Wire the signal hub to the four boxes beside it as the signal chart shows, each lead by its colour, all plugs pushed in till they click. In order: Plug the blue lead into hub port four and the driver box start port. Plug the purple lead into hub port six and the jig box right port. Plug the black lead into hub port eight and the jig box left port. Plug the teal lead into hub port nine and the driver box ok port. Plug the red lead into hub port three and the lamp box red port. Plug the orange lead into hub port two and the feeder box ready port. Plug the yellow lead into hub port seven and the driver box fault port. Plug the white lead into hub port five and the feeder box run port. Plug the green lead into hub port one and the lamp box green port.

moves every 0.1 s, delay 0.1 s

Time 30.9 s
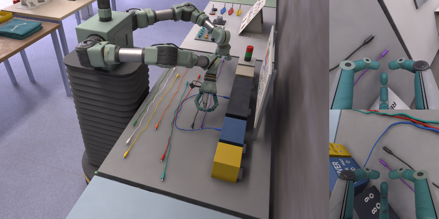C538 R550707509485581443521559578023t500481633i517510633m483510632e501632510 L597707654523581555531441575023t500519633i517490633m483490633e532638666

hold
R498499498
hold
hold
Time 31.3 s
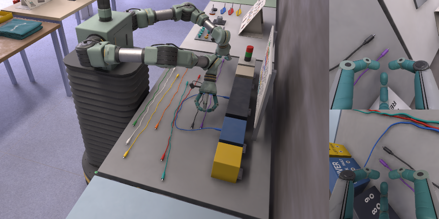C538 R550707508485581443521559578023t500481633i517510633m483510632e501632509 L597707654523581554531441575023t500519633i517490633m483490633e532637666

hold
R495506491500497500500t500502499i498499499m502499499 L501506509500502500500t500498499i498501499m502501499
R492515483500495500500t500504498i495497498m504498498 L504515517500503500500t500496498i495503497m504503497
R491524478501493500500t500502499i499499499m501499499 L506523523499504500500t500499499i499501499m501501499
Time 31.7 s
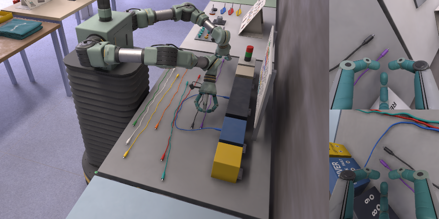C538 R549708507486581443520559578021t500482632i516509632m484509632e501633508 L597708655523581554532441574021t500518632i516491632m484491632e532638666

R493527481501493500500t500503499i496498498m503498498 L505526519499504500500t500497499i497502498m503502498
R495524486t500499501i501501501m499500501 L503523513t500501501i501499502m499499502
R496519492500497500500 L501519508
R497512496 L500513503
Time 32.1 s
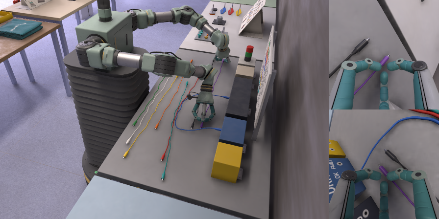C538 R547717501490581443514558580016t500484632i514508631m486508631e499638501 L600717662525581553535442573017t500516632i514492632m486492631e530644670

R497509498 L499508501
R498504499
hold
Rm500501501 Li501499500
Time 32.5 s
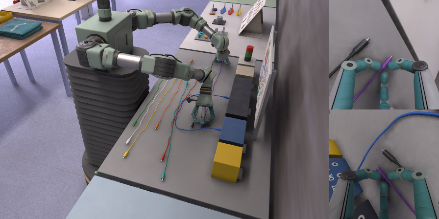C538 R547720500490581442513558580018t500483632i515508632m485508632e499641500 L600720663525581552535442573018t500517632i514492632m485492632e530646669

Ri501501501
hold
hold
Rt500504500i497499501m503499501 Lt500496500i497501500m503501500
Rt500505500i496498500m504499500 Lt500495500m504502500
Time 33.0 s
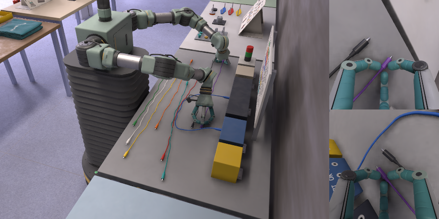C538 R547720500490581442513558580018t500483632i515508632m485508632e499641500 L600720663525581552535442573018t500517632i515492632m485492632e531646669

Rt500505500i496498500m505498500 Li496502500m504502500
Rt500504500i495498500m505498500 L498500500t500496500i496502500m504502500
Rt500502500i496498500m504498500 Lt500496500m504502500
Rt500499500i499500500m501500500 Lt500501500i500499500m504502500
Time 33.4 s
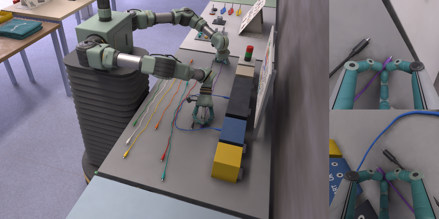C538 R547720500490581442513558580008t500488632i511506633m490505633e499641500 L600720663525581552535442573009t500512632i511494632m490495632e531646669

Rt500503498i495498496m505498496 Lt500500499i499500500m501500500
Rt500504498i494497496m506497496 L499500499t500497498i495503497m505502496
Ri494497496
R499495500i493497495m507497495 L499495499i494502497m505502496
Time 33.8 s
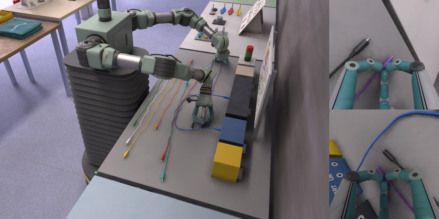C538 R547720500490581442513558580007t500489631i511505633m490505633e499641500 L600720663525581553535442573007t500511631i511494633m491495633e531646669

R499489502t500503499i492496495m508496495 L498489497500501499500t500497499i493503496m506503495
R500478504500496500500t500503498i492496494m508496494 L497477495500505499500m507503495
R501469507500490500500t500503498i491496494m509496494 L496468492500510499500t500498499i493503495m508503494
R501462510500484500500t500504498m509496493 L494461489500516500500t500498499i492503494m509503494
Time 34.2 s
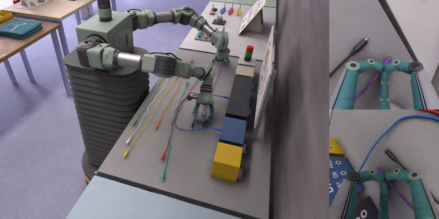C538 R548716501492581442511559580004t500491630i510504633m490504633e499638500 L600716661527581552537442572005t500509631i510495632m491496632e530645670

R502461512500480500500t500504499i490496493m510496493 L494460487500519500500t500497499i491503494m509503493
R502466512500480500500t500504499 L495465487501520500500t500496498i491504494m509504494
R502474509500483500500t500504498i489495492m512495492 L496474489501517500500i491504494m509504494
R501485505500489500500t500504498m512495491 L497485493500511500500
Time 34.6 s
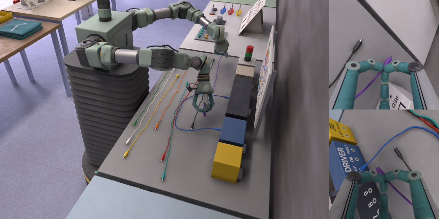C538 R549704505505581442492559581002t500493630i509504633m491504633e497629497 L599704657538581544553441561003t500508630i510496632m491497632e527638678

Ri488495491 L499492496t500496498i490504493m510504493
R499498500
hold
hold
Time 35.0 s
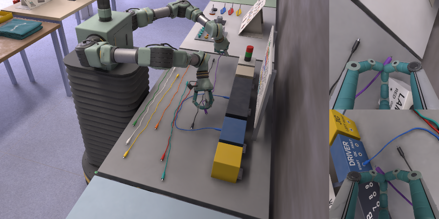C538 R550701506509581442486559580002t500493630i509504633m491504633e496627496 L599701656541581541557441558002t500507630i510496632m491497632e525637680

R498490498500497499500 L497487495501503500500e501492497
R498482495499494499500 L495476488501507499500
R496473487499490499500 L491468473501511498500
R494470479499487499500 L487468459500513497500t500496498i489505492m511505492
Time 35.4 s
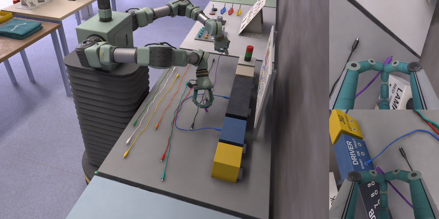C538 R550698505512581442483559579002t500493630i509504633m491504633e495625494 L598697653544580540559441555002t500507630i510496632m491497632e525635680

R492472471499486499500 L485473447500515497500
R491477466499485499500 L484478441501515497500
R491483462498486499500 L484484439501516498500i488505492
R491486460498485498500 L484489439501516498500
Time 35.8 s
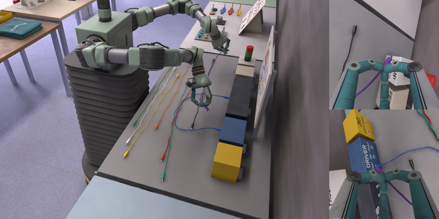C538 R548689495523580444470560574002t500493629i509504633m491504633e487620483 L594688635553578532566438543002t500507630i510496632m491497633e526630677

R490491460498485498500 L484493439501516498500
R489493460499485498500 L483495440501515497500
R489496459499486499500 L483496439501515497500
R490498458499486499500 L483498439500515497500t500495497m512505491
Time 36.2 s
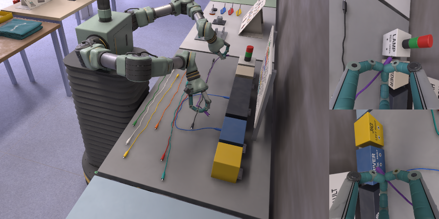C538 R545686481535578448459563566002t500493629i509504633m491504633e475622467 L588685613561576521571436528002t500507630i509496633m491497633e530628668

R490501459498485499500 L483500438500516497500
R490503460498485498500 L483502439500516497500
R490505460498485498500 L483503440501516497500
R490507460498485498500 L483505440501516497500
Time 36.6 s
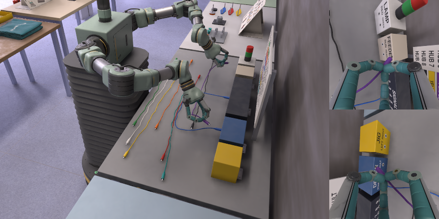C538 R542686467545577454448564556002t500494629i509504633m491504633e461628454 L583686590567574510573433514002t500507630i509496633m491497633e534628655

R490509461498485498500 L483507441501516498500
R490511462499485498500 L483509441500515498500
R491514463499485499500 L484511442500515497500
R491516464498485499500e468514488 L484514442500516497500
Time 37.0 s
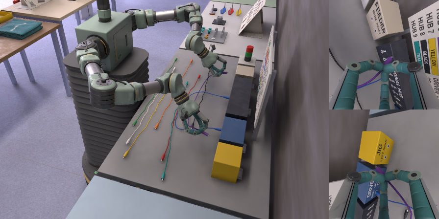C538 R539690452554575462440566545002t500494629i509504633m491504633e446635445 L577689568569572498572431499002t500507630i509496633m491497633e537630640

R492519466498485498500e470512490 L484516443500516497500
R492522469498485498500 L484519444500516497500
R492526473498485498500 L484525447500516497500
R493529477498486499500 L486529451500515497500
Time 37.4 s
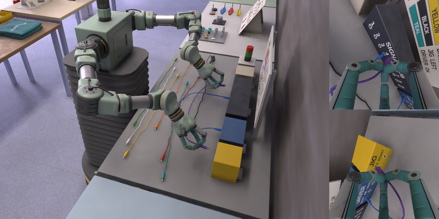C538 R537698440562573471434568532002t500494629i509504633m491504633e434640441 L572695547570570484568428485002t500507630i509496633m491497633e538636626

R495529483499488499500 L489531461500513498500
R497526489499491499500 L492531472500510498500
R498520496 L495527485
R499514499 L496521493
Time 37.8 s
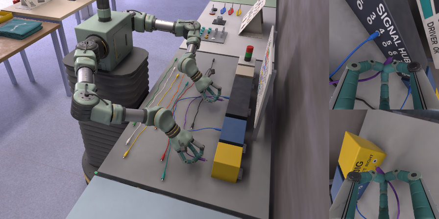C538 R536709434566572479431569522002t500494629i509504633m491504633e429645440 L568707532569568475563427474002t500507630i509496633m491497633e536646616

R499508501500499500500 L498511499
L498504500
L499500501
R499498502t500504498
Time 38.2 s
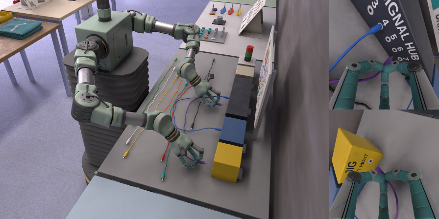C538 R535712434566572480431569521002t500494630i509504633m491504633e429646441 L568711531569568474562426474002t500507630i509496633m491497633e535651614

Rm512495491
Ri488494491
hold
hold
hold
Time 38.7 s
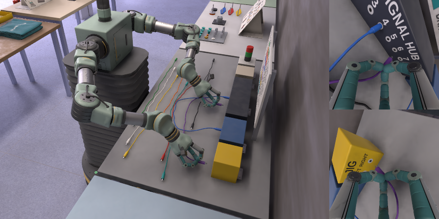C538 R535712434566572480431569521001t500494630i509504633m491503633e429646441 L568711531569568474563426474002t500507630i509496633m491497633e535651614

R499498502
R500498503 L499499503
hold
R500498503 L500499503
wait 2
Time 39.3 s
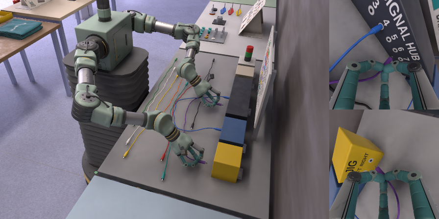C538 R536712434566572480431569521001t500494630i509504633m491504633e430646441 L568712531569568474563426474002t500507630i509496633m491497633e536651614

hold
R504498500 L503498501500499501500
R508498499500500501500 L507499500500498502500
R510498498 L510499499500497502500
R509498498500499501500 L510499498500497502500
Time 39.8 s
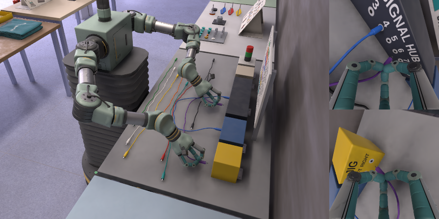C538 R537712434566572480431569521001t500494630i509504633m491504633e431646441 L569712531568568475564427475002t500507630i509496633m491497633e536651614

R509498498 L509498498
R510498498 L510498498
R511498498500500500500 L510498498
R511497498 L511498499
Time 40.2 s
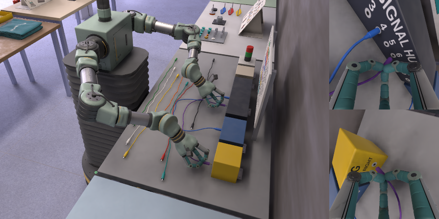C538 R541712433565573481430568520002t500494630i509504633m491504633e435646442 L573712530568570476566428476002t500507630i509496633m491497633e535650612

R511497499 L512498499
R513497498 L514498499
R514498498 L515499498
R515498498 L516499498
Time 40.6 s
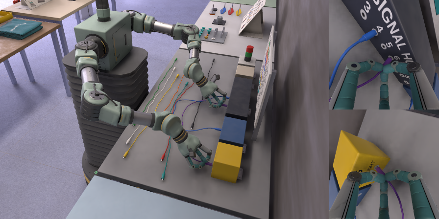C538 R543712432565574481429568521002t500495629i509505633m491505633e438646443 L575712529567570476566429476002t500505629i509494633m491495633e535651611

R512499499
R509498500 L510498500
R503499501m513492491 L504499501t500498499i488508492
R498499502 L499499502
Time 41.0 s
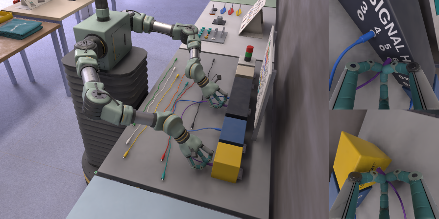C538 R544712431565574481429568521002t500496629i509506632m491506633e440647444 L576712529567570476566429476002t500504629i509493632m491494633e535651610

R495499503 L496499503
R494498504 L495499503t500497499
R495498504 L496498504
L496498503
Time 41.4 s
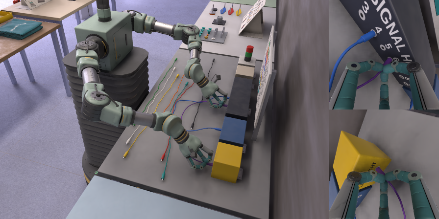C538 R544712431565573481430568521002t500494629i509505633m491504633e438646443 L576712529568570476566428476002t500506629i509495633m491496633e535651611

L497498503
hold
hold
R497498502t500504498i489495491m511495491 Lt500496498i489505491m512505491
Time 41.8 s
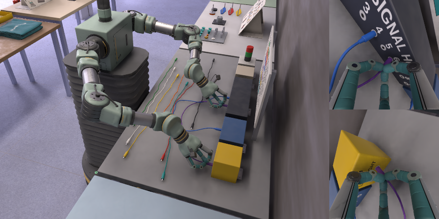C538 R544712432565573481430568520002t500493630i509504633m491503634e437646442 L576712530568570476566428476002t500506630i509496633m491496633e535651612

Rt500499500i495498495m506499495 Lt500501500i495502495m506502495
Rt500494502i501502498m499503498 Lt500506502i501499498m499498498
Rt500493502i503504499m497504499 Lt500508502i503497499m497497499
Rt500494502i503504500m496505500 Li503496500m496496500
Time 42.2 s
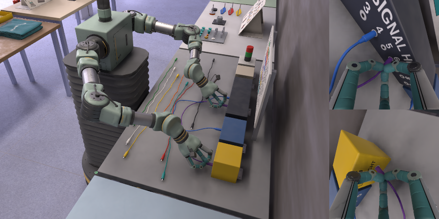C538 R543712432565573481430568520003t500491630i510504632m491503633e437646442 L575712530568570476566428476003t500508631i509496632m491496633e535651612

Lt500503501
R498494502m499501501 L498493503i501499500m499499500
R496487504 L495483507e502487503
R493476509500504500500m500499500 L492470517500496501500e504477510
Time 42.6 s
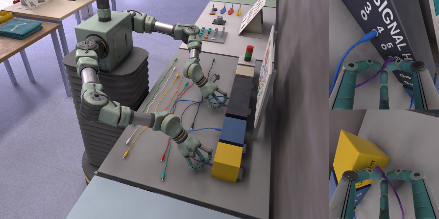C538 R543712432565573481430568520013t500486632i512507632m487508633e436646442 L575712530568570476566428476013t500514633i512492632m487493633e535651612

R491468516501511501500 L491462531499489501500e505470515
R490466524502517501500 L492463545499483502500
R491467530502521501500 L495469555499480502500
R493472535501522501500e521484507 L498476560499479503500
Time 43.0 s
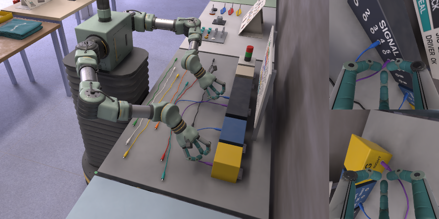C538 R540703436562574475432567529013t500485632i512507632m487507633e435643442 L572700539569570483568429484013t500515633i512493632m487493632e537641617

R496478539501522501500e531484510 L500483562499478503500
R497483541501522501500e536483513 L502487563499478503500
R497487543501522501500 L502490564500478503500
R497491544501522502500 L503494565500478503500
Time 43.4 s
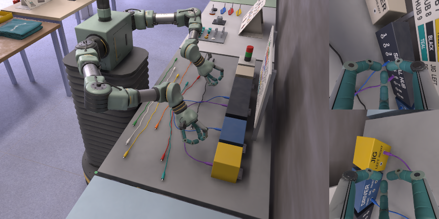C538 R538694448553575461442566547013t500485632i513507632m487507633e443637444 L572693561569572499572431503013t500515633i512493632m487493632e538632629

R498493545502522502500 L503495564499479503500
R499496545502522501500 L504498564499479503500
R500499545502522501500 L504499564499479503500
R501501545501522501500 L504501564500478503500
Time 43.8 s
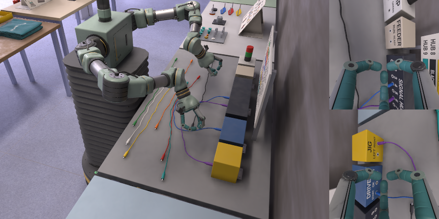C538 R537692464540577450455564562013t500485632i512507632m487507633e458631452 L574692584564575516571434523013t500515633i512493632m487493632e537627642

R501502545502522501500 L504502564500478502500
R500504545502522501500 L504504563499478502500
R500505544502522501500 L505506564499479502500
R501507544502522501500 L505507563499479503500
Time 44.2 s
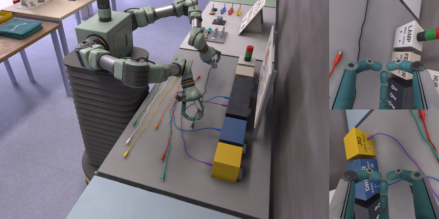C538 R537693479525578443473562573013t500485632i512507632m487507633e475625466 L575694607556577531565436542013t500515633i512493632m487493632e534625655

R502509544502522501500 L505509563500479503500
R501512543502522501500 L505510561499479503500
R501515541502522501500 L505513561499479502500
R501517537502520501500 L505515556499480502500
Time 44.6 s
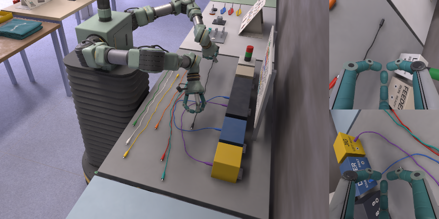C538 R537697495507580440493561579013t500485632i512507632m487507633e488622483 L577697630543579543554439558013t500515633i512493632m487493632e530626667

R501518530502518501500 L504516548500482502500
R500517521501514501500 L503516535500486501500
R499514512501510500500 L501515522500490501500
R498510505501506500500 L499511511500494501500
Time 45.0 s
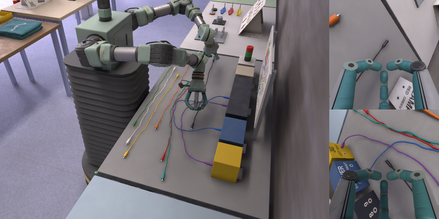C538 R538704507492581441511559580013t500485632i512507632m487507633e496624497 L579703649530581551540441570013t500515633i512493632m487493632e527630675

R498505501 L499505504500497500500
hold
hold
R499498500500500500500
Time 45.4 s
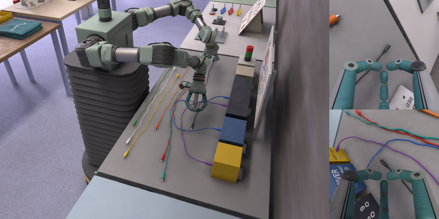C538 R538707508489581442515559579013t500485632i512507632m487507633e497627500 L579707652527581552537441572013t500515633i512493632m487493632e527632676

hold
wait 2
R498499499
hold
L498498498
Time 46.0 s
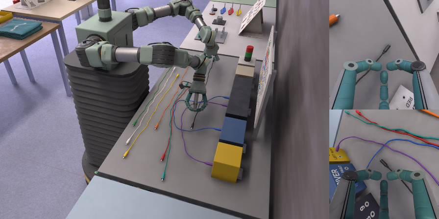C538 R538706508489581442515559579013t500485632i512507632m487507633e497627500 L579707652527581552537441572013t500515633i512493632m487493632e527632676

L498498497
hold
hold
hold
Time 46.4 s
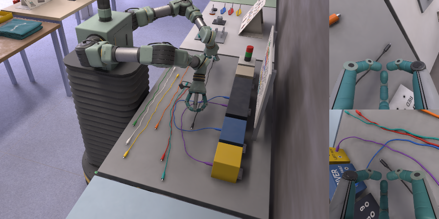C538 R538706508489581442515559579013t500485632i512507632m487507633e497627500 L579707651527581552537441572013t500515633i512493632m487493632e527632675

R498504494500499500500t500497500i502501500m498502500 L501502507500499500500t500502500i503499500m498499500
R496509488500498500500i503501500 L503506516500498500500t500503500
R495518482500497500500m498502500 L506514525500496500500m498499500
R494523481500496500500 L508519528500496500500
R495524483m499500500 L507522525
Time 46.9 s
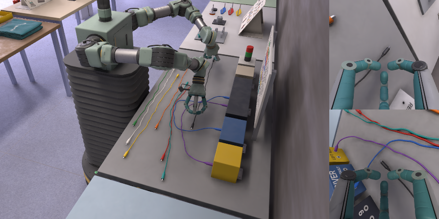C538 R537710505490581442514559580018t500483632i515508632m486509633e496629497 L581709656526581553535441573018t500517633i515492632m486492632e526634677

R496521488500498500500 L505521518
R498516493 L502517511
R498513497 L500513506
R498508498 L499508502
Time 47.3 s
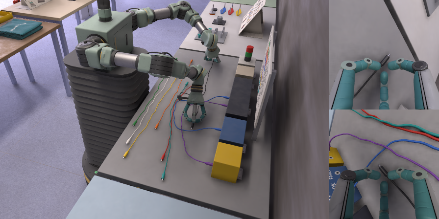C538 R536718500491581442511559580019t500482632i515508633m485509633e496635493 L583717663524581553534441574018t500517633i515492632m485492632e525640679

R498505499 L499505500501499500500
L499502499
Rm500501500
L499500500500500500500m499499501
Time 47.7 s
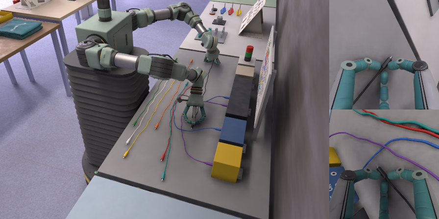C538 R536720500492581442511559580019t500482632i515508632m485508632e496637493 L583720664524581554533441574018t500517633i515492632m486492632e526641679

L499500500i500499501
Ri500501500
Rt500504500i496499500m504499500 Lt500495500i497501501m503501501
Rt500505500 Li496502500m504502500
Rm504499500 Lt500495500i495502500m504502500
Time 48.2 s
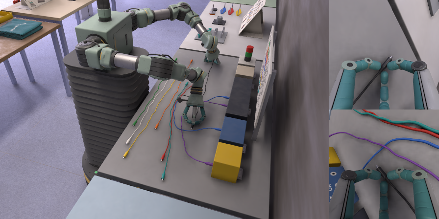C538 R536720500492581442511559580015t500484632i514507632m486507632e496637493 L583720664524581554533441574015t500515633i514493633m486493633e526641679

Rt500504500i496499500m504499500 Lt500495500i495502500m505502500
Rt500504500i496499500m504499500 Lt500501500i495502500m504502500
Rt500499500i498500500m504498500 Lt500501500i500500499m505502500
Rt500500499m501500500 Lt500497498i496502496m504502497
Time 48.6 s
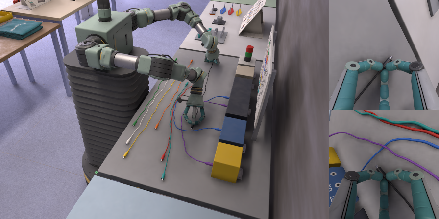C538 R536720500492581442511559580008t500488633i511506633m490506633e496637493 L583720664524581554533441574008t500513633i510494634m490495633e526641679

Rt500503497i495497496m504498496 Lt500495497i494503495m505502495
Rt500504498m504498496 L498498499i495502497m503501496
R499495500i494497496m505498496 L498494498t500497499m504501496
R499489502500499499500t500503499i493497496m506497495 L498488497500501500500i494503497m505502496
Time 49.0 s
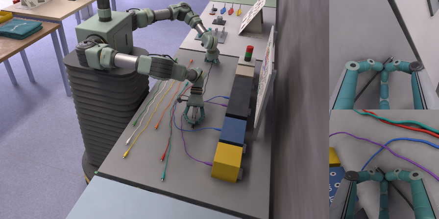C538 R536720500491581442511559580006t500489631i511505632m491505632e496637493 L583720664524581554533441574006t500510631i510495632m490495633e526641679

R500478504500495499500t500503499i493497495m507497495 L498477495500505499500i494503496m506503495
R500469507500490500500t500503499i492497495m508497494 L496468492500510499500i493503496m507503495
R501462510500484500500m509497494 L495462489500516500500t500498499i493503495m508503494
R502461513500481500500t500503499i491496494m510496493 L495461486500519500500t500497499i492503495
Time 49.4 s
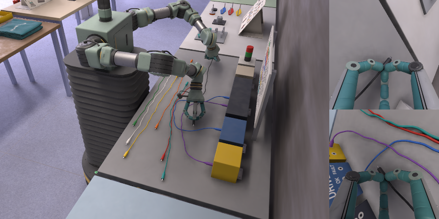C538 R537713502496581441505559581005t500491630i510505632m490504632e495632493 L583713662528581552538441571005t500510631i510495632m490496632e524638681

R503466512500480500500t500501500i492497495m508497495 L496466487500520500500
R503474509500483500500 L496474489500517500500m509503494
R501485505500489500500 L497484494500511500500t500496497i492504494
Rm508498494 Lm509504494
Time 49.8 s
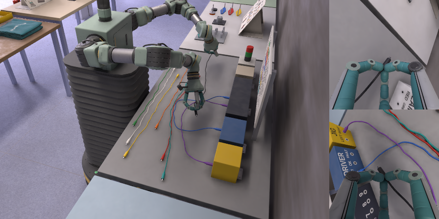C538 R538702506510581442487559580004t500491631i510505632m491504632e493624491 L582702658539581544554441560004t500509631i510495633m490496632e520634687

L499497499t500496498
Ri492498494m509498494 Li492503495
hold
hold
